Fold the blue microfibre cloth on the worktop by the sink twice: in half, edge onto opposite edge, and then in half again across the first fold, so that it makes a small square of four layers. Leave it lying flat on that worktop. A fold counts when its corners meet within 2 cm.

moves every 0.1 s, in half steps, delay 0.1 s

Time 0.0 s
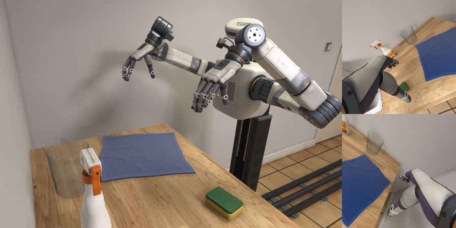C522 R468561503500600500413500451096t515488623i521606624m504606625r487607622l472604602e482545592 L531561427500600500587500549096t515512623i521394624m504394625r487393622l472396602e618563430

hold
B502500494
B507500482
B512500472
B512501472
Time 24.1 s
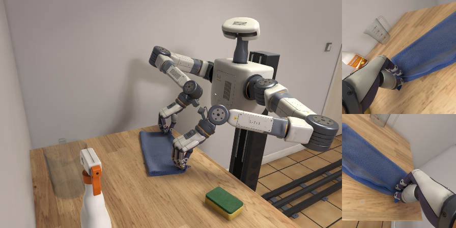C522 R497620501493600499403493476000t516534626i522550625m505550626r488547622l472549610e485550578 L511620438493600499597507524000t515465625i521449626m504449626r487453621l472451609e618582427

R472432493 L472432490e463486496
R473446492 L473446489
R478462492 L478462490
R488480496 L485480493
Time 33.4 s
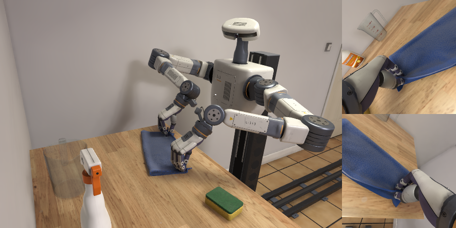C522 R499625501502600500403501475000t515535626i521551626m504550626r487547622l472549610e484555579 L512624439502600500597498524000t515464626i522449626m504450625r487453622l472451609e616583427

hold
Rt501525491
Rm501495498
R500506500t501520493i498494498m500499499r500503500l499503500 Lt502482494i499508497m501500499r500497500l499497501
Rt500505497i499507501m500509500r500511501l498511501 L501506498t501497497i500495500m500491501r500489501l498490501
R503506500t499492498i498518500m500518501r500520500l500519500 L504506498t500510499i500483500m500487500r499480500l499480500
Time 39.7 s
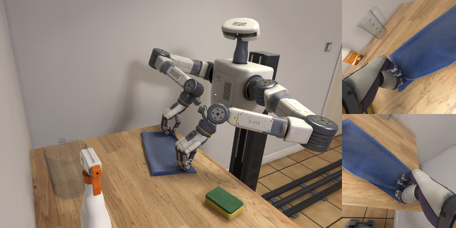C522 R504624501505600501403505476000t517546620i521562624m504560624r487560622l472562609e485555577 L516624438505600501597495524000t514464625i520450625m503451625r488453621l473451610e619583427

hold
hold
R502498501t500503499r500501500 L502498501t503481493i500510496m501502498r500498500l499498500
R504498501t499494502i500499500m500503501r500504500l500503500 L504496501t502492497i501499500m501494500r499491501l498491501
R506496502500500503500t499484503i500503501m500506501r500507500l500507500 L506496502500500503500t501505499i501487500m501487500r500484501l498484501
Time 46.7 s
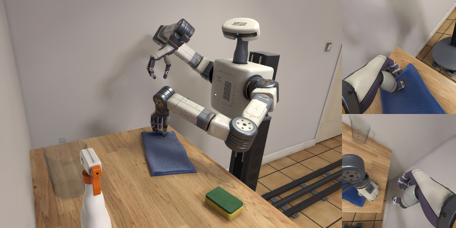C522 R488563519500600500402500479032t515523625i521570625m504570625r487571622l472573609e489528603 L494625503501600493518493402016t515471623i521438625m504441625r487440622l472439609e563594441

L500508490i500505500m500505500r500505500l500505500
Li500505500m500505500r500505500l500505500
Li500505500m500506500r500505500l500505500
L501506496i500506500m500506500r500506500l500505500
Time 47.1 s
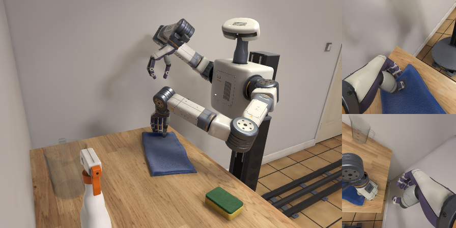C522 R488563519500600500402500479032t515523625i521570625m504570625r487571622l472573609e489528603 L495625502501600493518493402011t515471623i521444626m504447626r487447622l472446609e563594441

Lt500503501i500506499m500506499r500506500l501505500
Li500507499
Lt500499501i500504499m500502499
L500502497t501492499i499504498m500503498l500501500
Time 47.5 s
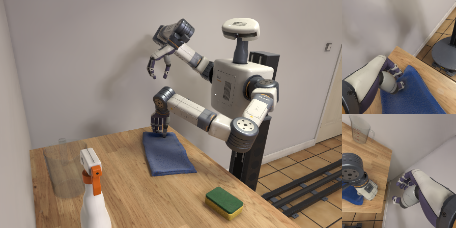C522 R488563519500600500402500479032t515523625i521570625m504570625r487571622l472573609e489528603 L495625502501600493518493402008t515473624i521449626m504451626r487453622l473451609e563594441

L501488496t501484497i499508497m500505498
L502470488503500500500t502480494i499508496m501507497
L504446475509500502500t502480495
L510430459515498504500i499509496
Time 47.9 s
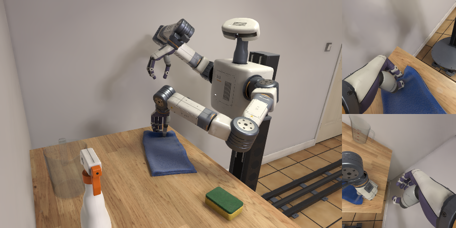C522 R487563519500600500402500479032t515523625i521570625m504570625r487571622l472573609e489528603 L495622501501600494518494402003t515471624i521453624m504453626r487453622l472451609e564592440

L516422438522498505500
L520428421527498504500t502480494
L523438411530500504500e554492471
L522452412527500504500e550494476
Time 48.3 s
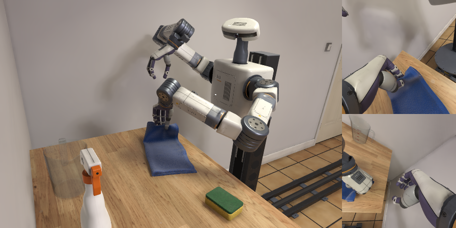C522 R488563519500600500402500479032t515523625i521570625m504570625r487571622l472573609e489528603 L498608489498600509519509402002t515469624i520451625m505453626r487453622l472451609e573590435

L519464423522498505500
L515478443516498503500
L508492471
hold
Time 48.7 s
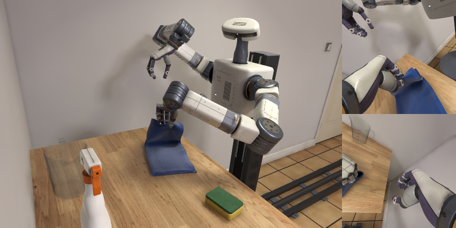C522 R488563519500600500402500479032t515523625i521570625m504570625r487571622l472573609e489528603 L502601476495597523519523405001t515468624i520452625m505452626r487453622l472451609e580590432

hold
hold
L500500500
hold
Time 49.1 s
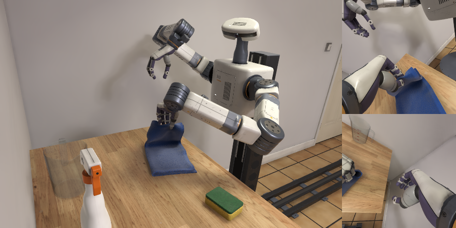C522 R487563519500600500402500479032t515523625i521570625m504570625r487571622l472573609e489528603 L502601475495597523519523405001t515468624i520451625m505452626r487453622l472451609e579590432

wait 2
L505500478507500501500
L510498452516500503500
L518500420525498504500
L524502404529498505500
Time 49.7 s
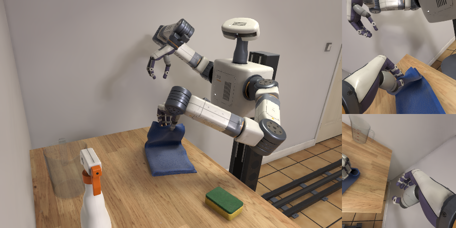C522 R487563519500600500402500479032t515523625i521570625m504570625r487571622l472573609e489528603 L503601468494595531519532407001t515468624i520451625m505452626r487453622l472451609e583591432

L526506395531498507500e529508493
L526516395529498505500
L524538404526498506500
L521560417522498505500
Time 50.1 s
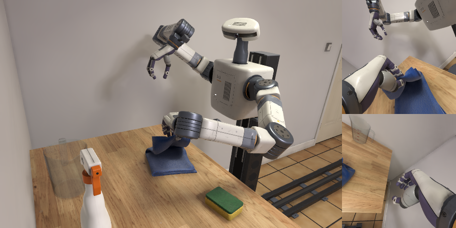C522 R487563519500600500402500479032t515523625i521570625m504570625r487571622l472573609e489528603 L509605447488585551518552417001t515468624i520451625m505452626r487453622l472451609e587594431

L516574438516500503500
L511574458
L506562479503500500500
L502544491t502483495
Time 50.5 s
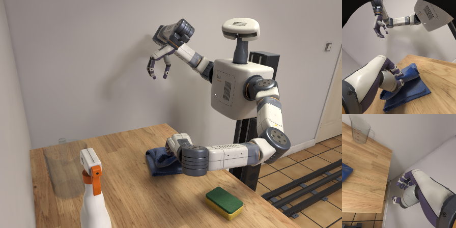C522 R487563519500600500402500479032t515523625i521570625m504570625r487571622l472573609e489528603 L511617439487582556518558420001t515467624i520451625m505452626r487453622l472451609e586599433

L501526498t501488497i500504498m499501498r500495500l499495501
Lt501497499i501493500m499491499r499486501l499490501
Lt500504500i501486501m499490498r499484500l500485500
Lt500506501i500483501m500485499r501490499l500488500
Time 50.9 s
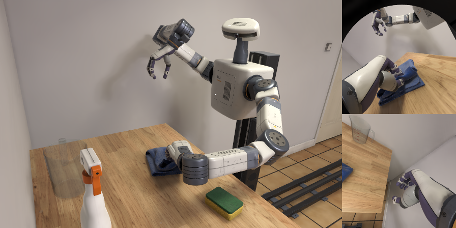C522 R487563519500600500402500479032t515523625i521570625m504570625r487571622l472573609e489528603 L511620439487582556518557420011t515468624i521441626m504443625r486440622l472439610e586600433

Lt500507501i500489499r501492499l501494499
Lt500503500i500496499l501495499
Lt500501500i500501499m500498500
Ll500497500
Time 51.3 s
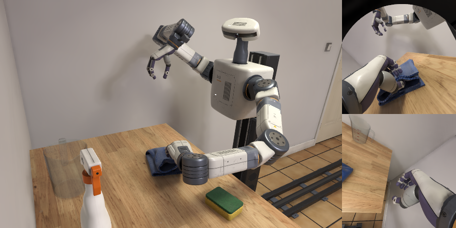C522 R487563519500600500402500479032t515523625i521570625m504570625r487571622l472573609e489528603 L511620439487582556518557420023t515472624i521434625m504434625r488434621l473433609e586600433

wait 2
Lt500494500i500504500m500504500r500504500l500505500
hold
Lm500504500r500504500l500505500
Lt500495500i500504500m500504500r500504500l500505500
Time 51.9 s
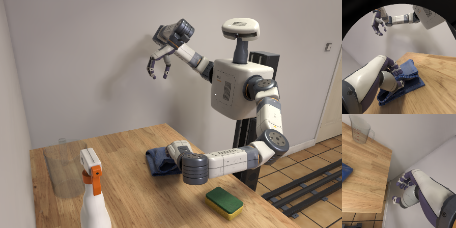C522 R487563519500600500402500479032t515523625i521570625m504570625r487571622l472573609e489528603 L511620439487582556518557420015t515467624i521438625m504438625r487437621l472437609e586600433

Lt500496500m500504500r500504500l500505500
Lt500496500i500504500m500504500r500504500l500505500
Lt500495500i500504500m500504500r500505500l500505500
Lt500495500i500504500m500504500r500505500l500505500
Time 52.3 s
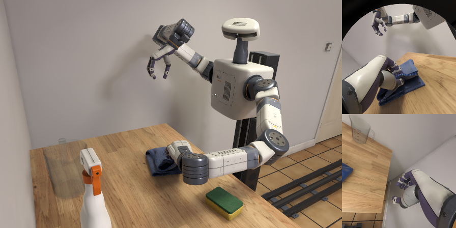C522 R487563519500600500402500479032t515523625i521570625m504570625r487571622l472573609e489528603 L511620439487582556518557420006t515463625i521442625m504442625r487442621l472443609e586600433

Lt500495500i500505500m500504500r500505500l500505500
Lt500493499i500506500m500505500r500505500l500505500
Lt500491499i500507499m500505500r500505500l500505500
Lt500496499i500508499m500506500r500505500
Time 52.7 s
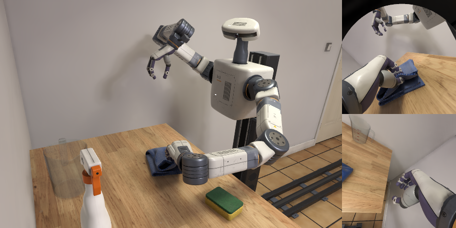C522 R487563519500600500402500479032t515523625i521570625m504570625r487571622l472573609e489528603 L511620439487582556518557420003t515463626i522444627m504446626r487449622l472450609e586600433

Li499504499m500507499r500504500
Lt500492497i499505498m500503498l501500500
Lt501484495i499507497m501503497
Lt502477493i499511496m501505497
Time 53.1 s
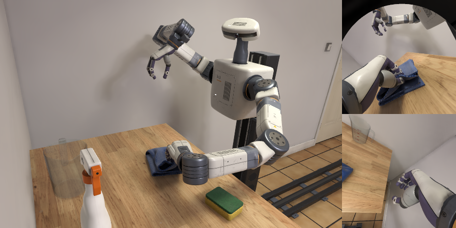C522 R487563519500600500402500479032t515523625i521570625m504570625r487571622l472573609e489528603 L511620439487582556518557420002t515464626i521446626m503448626r487453622l472451609e586600433

Lt502475491i499513495
hold
Lm500508496
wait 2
L499484504
L498468509e503484493
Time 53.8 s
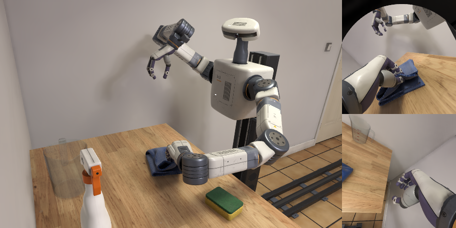C522 R487563519500600500402500479032t515523625i521570625m504570625r487571622l472573609e489528603 L511619439488582556518557420001t515462626i522446626m503447626r487453622l473451609e586600433

L496446515
L495434522
L493428528
L492434529
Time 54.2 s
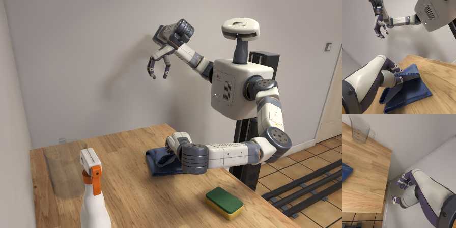C522 R487563519500600500402500479032t515523625i521570625m504570625r487571622l472573609e489528603 L510608443487582556518557420001t515462626i522446626m503447626r487453622l473451609e587596432

L493450525
L495466516
L498492496
L500516477
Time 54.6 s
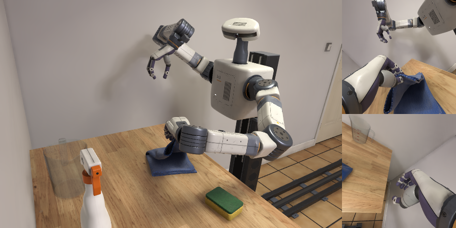C522 R487563519500600500402500479032t515523625i521570625m504570625r487571622l472573609e489528603 L509600447487582556518557420001t515462626i522446626m503447626r487453622l473451609e586594431

L504542460
L508558452
L509570456
L508572468e491512505
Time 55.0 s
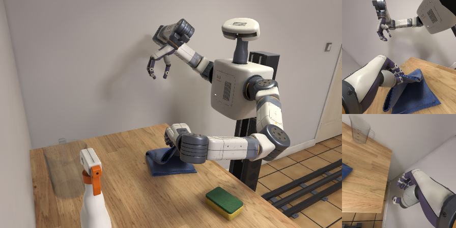C522 R487563519500600500402500479032t515523625i521570625m504570625r487571622l472573609e489528603 L510611438487582556518558420001t515462626i522446626m503447626r487453622l473451609e584596432

L504560483e493510505
L502544491m501507496e495508503
L500524497t501484494i498507497m501503497r500496501l499496500
L500510500t500499498i499497499m501494499r500489501l499490501
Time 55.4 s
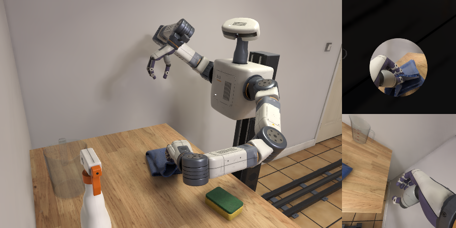C522 R487563519500600500402500479032t515523625i521570625m504570625r487571622l472573609e489528603 L511619436487582556518558420001t515462626i522446626m503447626r487453622l473451609e583598433

Lt500509498i499487500m501489499r500484501l499484500
Lt500511499i499489499m501489500r500489499
Lt500511500r500492499l501494499
Lt500505500i500498499m500497500r500495499l501495500
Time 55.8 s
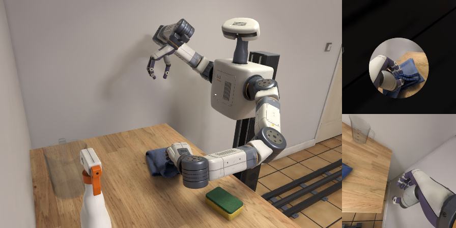C522 R487563519500600500402500479032t515523625i521570625m504570625r487571622l472573609e489528603 L511620436487582556518557420019t515469624i521435626m504435625r487438622l472436609e583598433

Lt500501500
Li500501500m500501500
hold
hold
L499496504491500498500m500499500
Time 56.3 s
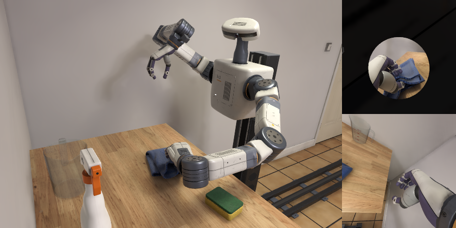C522 R487563519500600500402500479032t515523625i521570625m504570625r487571622l472573609e489528603 L511620436487582556518557420022t515472624i521435625m504435625r487434621l473432610e583598433

L499492507483500496500t500502500i500498500m500498500r500498500l500498500
L498488509471500495500
L498488509467500494500t500504500i500496500m500496500r500496500l500496500
L498490509462500493500m500497500
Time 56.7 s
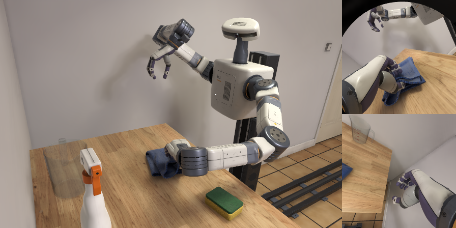C522 R487563519500600500402500479032t515523625i521570625m504570625r487571622l472573609e489528603 L511618437491592539520540411028t515475624i521432625m504432625r487431621l473429610e586596432

L499492507461500491500t500505500i500495500m500494500r500495500l500495500
L499498504461500491500i500496500m500496500
L500502497461500491500t500504500i500496500m500496500r500497500l500496500
L502504488461500491500r500498500e505474494
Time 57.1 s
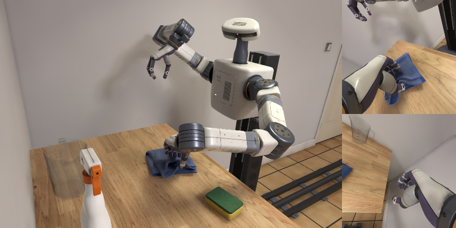C522 R487563519500600500402500479032t515523625i521570625m504570625r487571622l472573609e489528603 L511618436496599516522517404037t515479624i521427625m504427625r487427621l472425610e588592430

L503502477461500491500t500499500i500501500m500501500r500505500l500505500
L510498452461500491500t501492499i500504499m500503499r500506500l500507500
L515492430467500494500t501485498i500507499m500504499
L515478430491500498500t502483496i500508499m500505499
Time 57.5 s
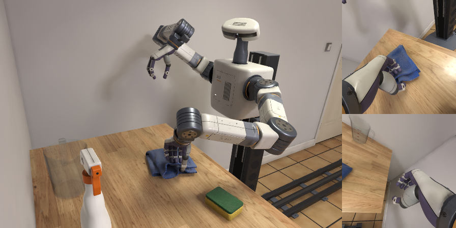C522 R487563519500600500402500479032t515523625i521570625m504570625r487571622l472573609e489528603 L513618425502599489522489403024t515470623i521432624m504429625r487432621l472430610e588587429

L513460446516500503500t501490498i500505500r500502500l500502500
L503438474528498507500t499510502i500497501m500500501r500497500l500497500
L495424493525492507500m500498501
L483422512515480504500
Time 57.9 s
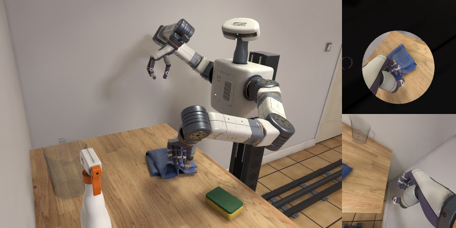C522 R487563518500600500402500479032t515523625i521570625m504570625r487571622l472573609e489528603 L514608421498600504524504403027t515472624i521431625m504431625r487430621l472429610e584583430

L474430520506468499500e498476499
L467444525501462498500e510480498
L467456522498460499500
L471466520498462499500
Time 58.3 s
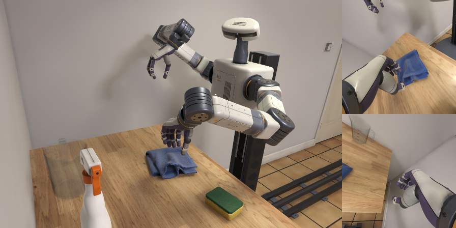C522 R488563519500600500402500479032t515523625i521570625m504570625r487571622l472573609e489528603 L508596425498600506546506411032t515477624i521430625m504430625r487429621l472428610e585579430

L473472517499466502500
L479480514499474502500
L485488509500482500500
L492494504500490500500
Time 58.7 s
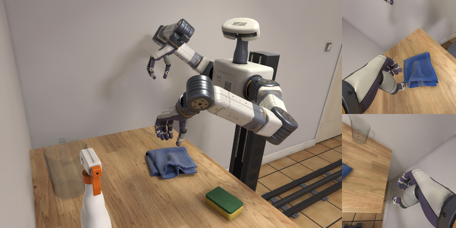C522 R488563519500600500402500479032t515523625i521570625m504570625r487571622l472573609e489528603 L504592427497600504562505421032t515477624i521430625m504430625r487429621l472428610e586578429

hold
L500500500
hold
hold
L498500499500494500500
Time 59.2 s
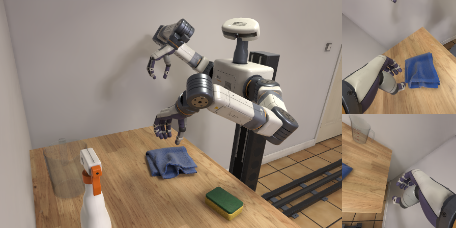C522 R487563519500600500402500479032t515523625i521570625m504570625r487571622l472573609e489528603 L503591428496600504563506422032t515477624i521430625m504430625r487429621l472428610e586578429

L497502497498486499500
L495502496500476497500
L494504498500470497500
L493506497500464500500
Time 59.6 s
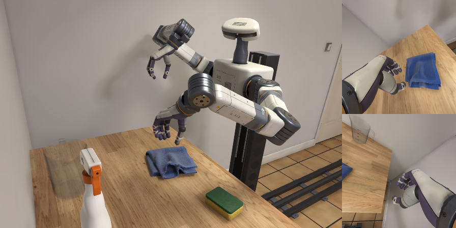C522 R487563519500600500402500479032t515523625i521570625m504570625r487571622l472573609e489528603 L502592427497600504573504432032t515477624i521430625m504430625r487429621l472428610e589579429

L493508497498460499500
L494510495498460499500
L491514495500460497500
L491516495500460500500
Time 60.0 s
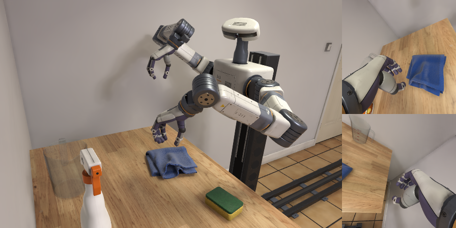C522 R488563519500600500402500479032t515523625i521570625m504570625r487571622l472573609e489528603 L501594426498600502588503453032t515477624i521430625m504430625r487429621l472428610e594580428

L491518495498460499500e524498496
L494518495498460499500e524496496
L493520497500460497500e520498498
L493522497500460500500
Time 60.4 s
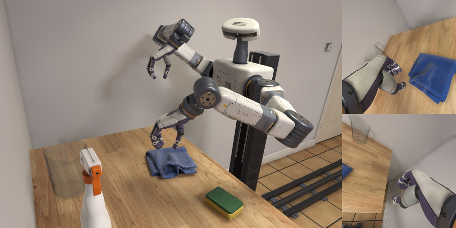C522 R488563519500600500402500479032t515523625i521570625m504570625r487571622l472573609e489528603 L499598425499600501598502482032t515477624i521430625m504430625r487429621l472428610e598580427

L491526495498460499500
L492526494498460499500
L491530495500460497500
L491538495500460497500
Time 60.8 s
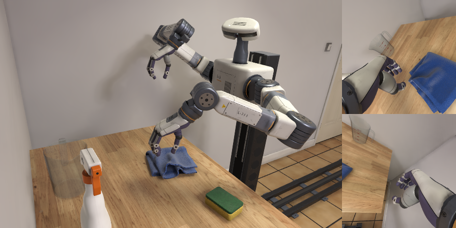C522 R487563519500600500402500479032t515523625i521570625m504570625r487571622l472573609e489528603 L498602424499600500600501506032t515477624i521430625m504430625r487429621l472428610e600580427

L493550497500462497500
L494564498498474499500
L498572499500488500500
L500564500500496500500
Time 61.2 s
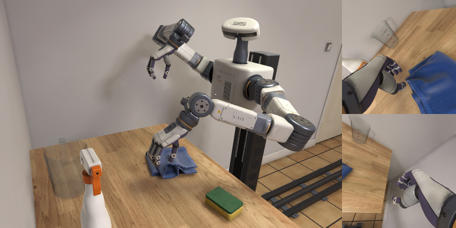C522 R487563519500600500402500479032t515523625i521570625m504570625r487571622l472573609e489528603 L497614424500600500597500524032t515477624i521430625m504430625r487429621l472428610e601584427

L500548500
L499532502
L499524502
L500514500
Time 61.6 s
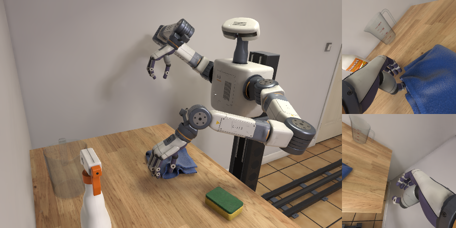C522 R487563519500600500402500479032t515523625i521570625m504570625r487571622l472573609e489528603 L497622424500600500597500525032t515477624i521430625m504430625r487429621l472428610e602586427

hold
hold
hold
L499500507
L497500510t500495500i500505500m500505500r500505500l500505500
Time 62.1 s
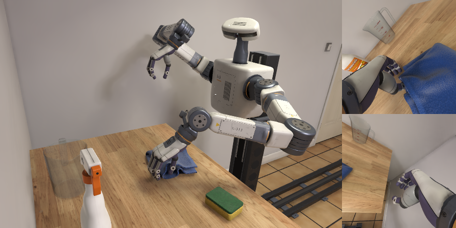C522 R487563519500600500402500479032t515523625i521570625m504570625r487571622l472573609e489528603 L497622424500600500597500525032t515477624i521430625m504430625r487429621l472428610e602586427

L495500509
L493500502t500495500i500505500m500505500r500505500l500505500e496492499
L493500499t500496500i500505500m500505500r500505500l500506500e496492499
L494500498t500496500i500505500m500505500r500505500l500506500
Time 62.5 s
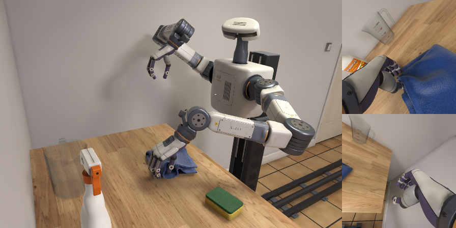C522 R487563519500600500402500479032t515523625i521570625m504570625r487571622l472573609e489528603 L496622425500600500597500525020t515471624i521436625m504436625r487435621l472434610e601585427

L493500499t500496500i500505500m500505500r500505500l500506500
L494500498t500496500i500505500m500505500r500505500l500507499
L493500499t500496500i500505500m500505500r500505500l500507500
L493500497t500496500i500505500m500505500r500505500l500506500
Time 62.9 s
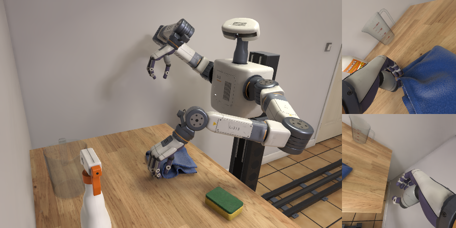C522 R487563519500600500402500479032t515523625i521570625m504570625r487571622l472573609e489528603 L494622425500600500597500525011t515467624i521442625m504441625r487441622l472441609e600586427

L491500498t500495500i500505500m500505500r500505500l501505500
L494500498t500495500i500506500m500505500r500505500l501506500
L494500501t500495500i500506500m500506500r500505500l500505500
Lt500494499i500507498m500506499r500505500
